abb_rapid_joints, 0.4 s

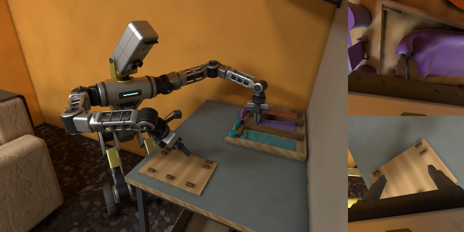R joints 93 13 -82 64 119 -75 -53, 509 64 850, -14 60 -79, 97 22 0, 100. L joints -28 106 9 67 110 -75 105, 380 630 762, 6 4 -100, 82 57 7, 4. Torso joints 198. Base. Camera 1123 -258 1321, -81 40 -44, 45 89 -1
T_ROB_R: MoveAbsJ [93.2,13.0,-82.4,64.0,119.3,-75.2,-53.3], vmax, fine, tool0;
T_ROB_R: g_MoveTo 99.5;
T_ROB_L: MoveAbsJ [-27.7,106.5,9.1,66.8,110.5,-74.5,104.9], vmax, fine, tool0;
T_ROB_L: g_MoveTo 3.8;
Set_torso [197.6];
Set_base [0.0,0.0,0.0];

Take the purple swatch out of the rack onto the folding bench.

T_ROB_L: MoveAbsJ [-22.9,105.3,7.5,68.3,107.7,-74.3,105.9], vmax, fine, tool0;
T_ROB_L: g_MoveTo 5.5;
Set_base [0.0,0.1,0.0];
